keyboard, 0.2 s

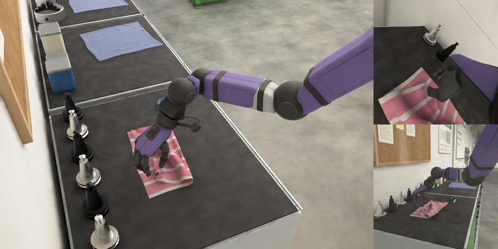R -103 726 674, 0 100 0, -79 0 -61, 32, tips 15 24 122, 21 72 123, 4 71 123, -12 72 120, -28 73 108. Base. Camera 1738, -1 64 77, 100 1 0

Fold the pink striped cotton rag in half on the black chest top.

> d2 f14 w4
